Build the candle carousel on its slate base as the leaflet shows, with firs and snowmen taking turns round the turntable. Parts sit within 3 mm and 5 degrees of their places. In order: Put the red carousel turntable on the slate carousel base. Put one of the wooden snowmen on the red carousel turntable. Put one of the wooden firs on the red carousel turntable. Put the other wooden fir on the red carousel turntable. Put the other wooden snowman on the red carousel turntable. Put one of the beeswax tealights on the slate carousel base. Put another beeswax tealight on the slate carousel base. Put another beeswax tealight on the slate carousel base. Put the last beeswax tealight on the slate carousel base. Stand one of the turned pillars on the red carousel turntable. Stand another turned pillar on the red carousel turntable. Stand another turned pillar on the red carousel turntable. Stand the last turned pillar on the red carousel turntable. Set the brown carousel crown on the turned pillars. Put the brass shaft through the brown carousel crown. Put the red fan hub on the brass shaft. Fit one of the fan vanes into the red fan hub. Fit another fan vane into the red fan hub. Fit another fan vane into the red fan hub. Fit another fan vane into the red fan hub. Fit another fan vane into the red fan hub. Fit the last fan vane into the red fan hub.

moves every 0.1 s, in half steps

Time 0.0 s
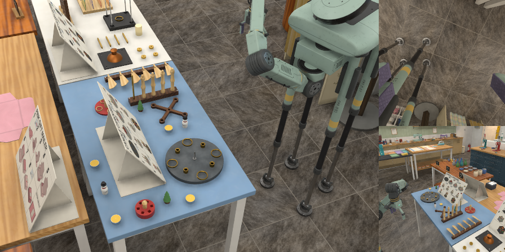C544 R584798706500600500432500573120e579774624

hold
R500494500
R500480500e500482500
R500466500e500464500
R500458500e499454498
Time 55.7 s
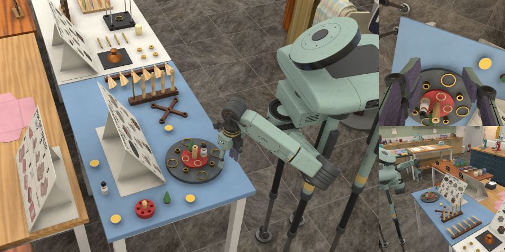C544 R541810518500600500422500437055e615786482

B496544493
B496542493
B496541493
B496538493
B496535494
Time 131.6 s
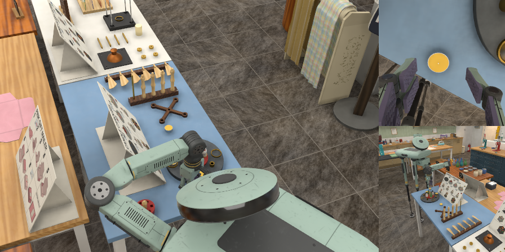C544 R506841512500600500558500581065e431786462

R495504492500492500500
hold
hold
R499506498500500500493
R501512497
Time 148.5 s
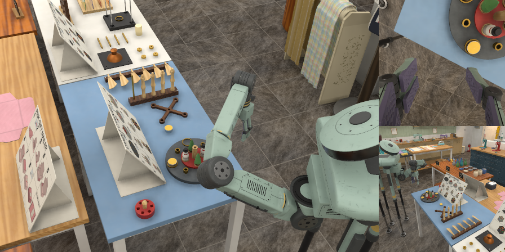C544 R552806553500600500423500564065e523773473

B488453525
B488452525
B488452526
B488454525
B488455525
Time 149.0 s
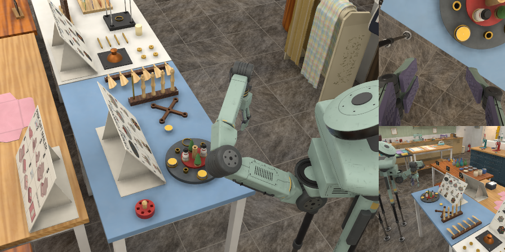C544 R551805569500600500417500556065e530773485

B488455525
B489457523
B489457523
B489460522
B490462521
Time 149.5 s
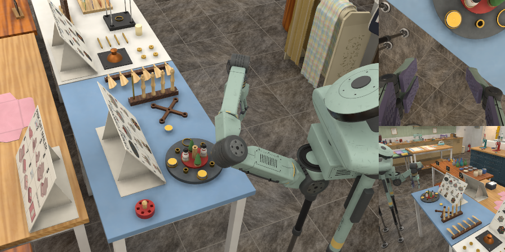C544 R550806580500600499413500550065e536773496

B491465518
B491467517
B492471516
B493474514
B494477513
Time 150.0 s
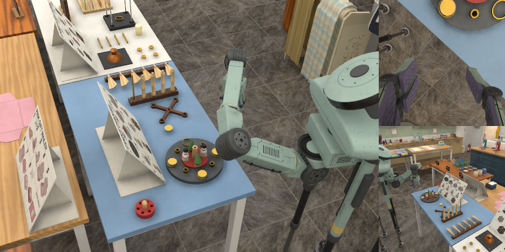C544 R549805590500600499410500544065e540773505

B495480511
B496484509
B497488506
B497492504
hold
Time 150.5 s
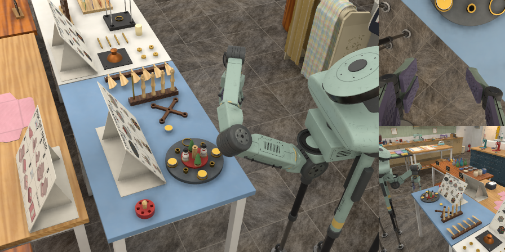C544 R548806594500600499409500542065e541773509

B500499501
B501498500
B501495501
B500492501
B501489502
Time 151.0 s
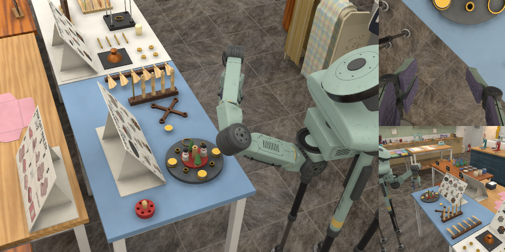C544 R547806595500600499409500542065e541773510

B501487502
B502484502
B502482502
B502479503
B502477503
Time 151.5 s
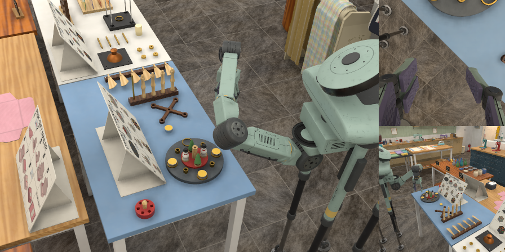C544 R544806603500600499409500541065e539773517

B502475504
B503473504
B503471504
B503469504
B503467505
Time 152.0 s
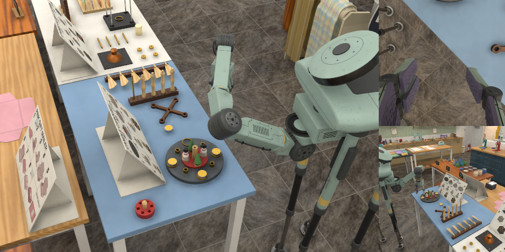C544 R539806616500600499408500539065e535773529

B504465505
B504463505
B504461505
B504460506
B504458506
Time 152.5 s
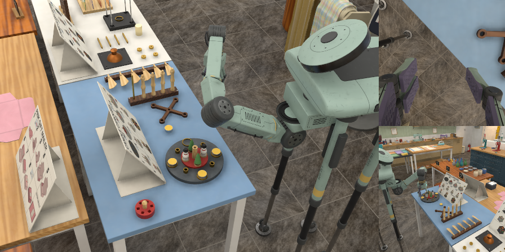C544 R531805632500600499407500538065e529773545

B504457506
B505456506
B505455507
B505454507
B505453507
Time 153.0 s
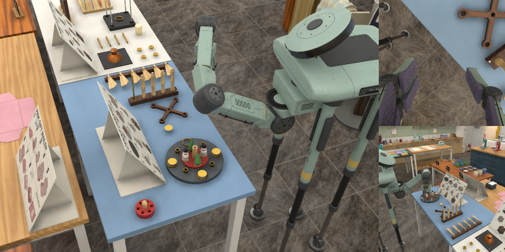C544 R522805651500600499406500535065e522773564

B505453506
B505453506
B505451507
B505451507
B505451507
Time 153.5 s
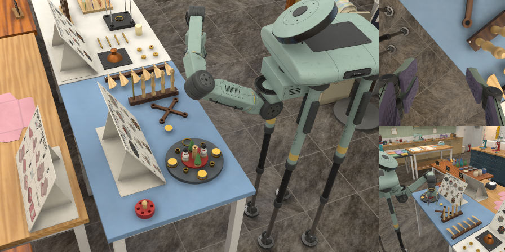C544 R512806672500600499406500533065e514773584

B505452507
B505452507
B505453507
B505454506
B505453506
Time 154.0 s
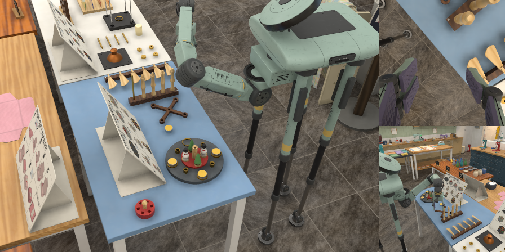C544 R502805691500600499405500531065e506773604

B504455506
B504456506
B504457506
B505457506
B505459506
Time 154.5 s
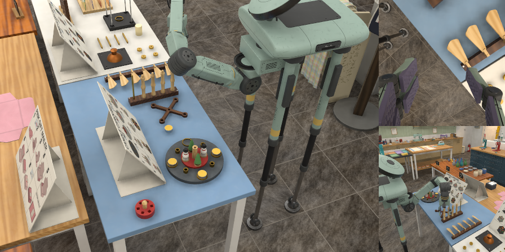C544 R491806709500600499404500529065e498773622

B504460506
B504461506
B504463505
B504466505
B503468505
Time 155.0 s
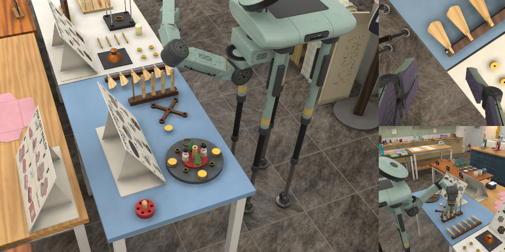C544 R482806724500600499404500527065e490773638

B503469505
B503470504
B503473503
B502476503
B502478503
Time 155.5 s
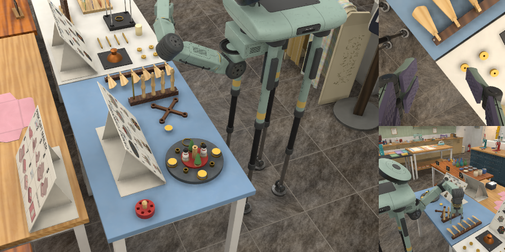C544 R476806734500600499403500526065e485773649

B502480503
B502483503
B501485502
B501488502
B501491501
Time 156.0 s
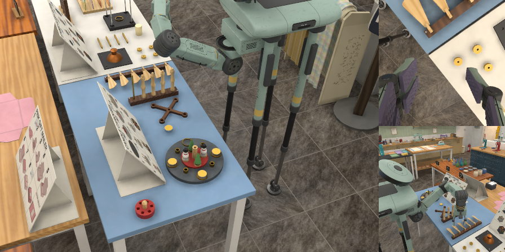C544 R472806741500600499403500525065e481773656

B501493501
B500495500
hold
hold
hold
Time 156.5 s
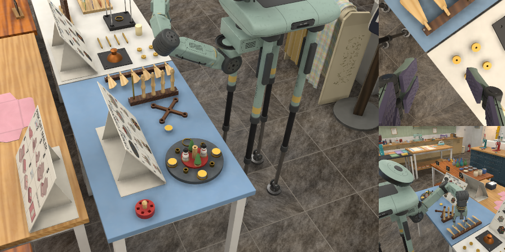C544 R472805742500600499403500525065e480773658

hold
hold
R501498480500498500500
R502498456500496500500
R505500435500496500500
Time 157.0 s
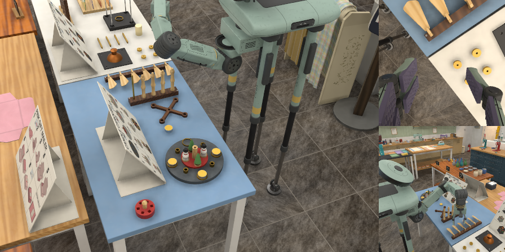C544 R472805737500600499403500523065e482774654

R506502425500494500500
R506502417500492500500
R507502412500492500500
R506500410499494498500
R506500410499494498500e554510429
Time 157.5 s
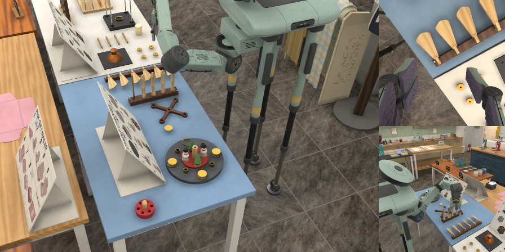C544 R473806714499600500401499517065e491779635

R506498410499492498500e570498431
R506496410499492498500e572500434
R506498410499492498500e581496441
R505502411500492500500e583498444
R506504410500492500500e592494450
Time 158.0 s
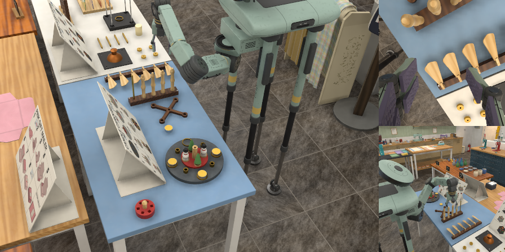C544 R475806691500600501401500510065e510780618

R505504409500492500500e583504456
R507506412497492499500e581502464
R507506412497490499500e582502468
R509508411499490498500e591494475
R508510409500488500500e587496480
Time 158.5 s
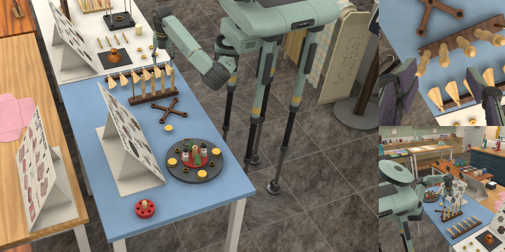C544 R477807667500600501400500502065e533780608

R506512410498488501500e571510480
R504512414498488501500e566508488
R506512413500490500500e569500496
R507510407500488500500e566502495
R509512406500488500500e564496499
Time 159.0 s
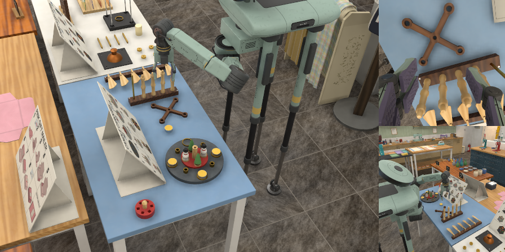C544 R478810644500600501400500491065e551782605

R508516409497488499500e556496502
R507520419497490499500e542508499
R506526425498488501500e532522494
R509538430500488500500e531528492
R511548433498488501500e538514499
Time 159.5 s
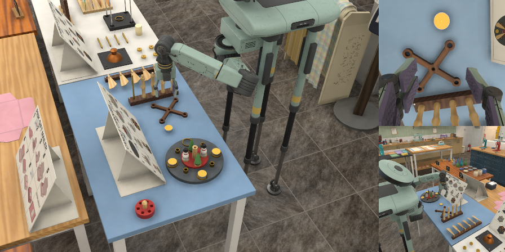C544 R480817625500600501402500482065e563785604

R511552440498488501500e542500506
R514554444497488499500e537504505
R511552455500488500500
R509552466500490500500
R505548478
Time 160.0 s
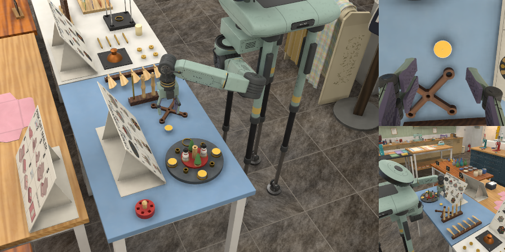C544 R483832611500600500404500472065e571789604

R501546487498498501500
R498538494498498501500
R499534498
R498526501
R498520501
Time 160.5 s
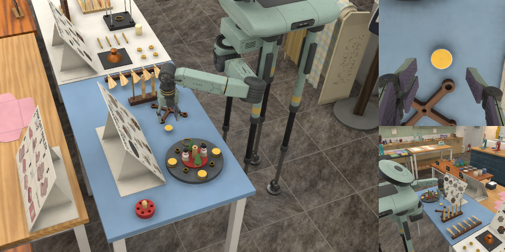C544 R483840610500600500404500471065e572794602

R500510500
hold
hold
hold
R500506500500500500493
R500514500
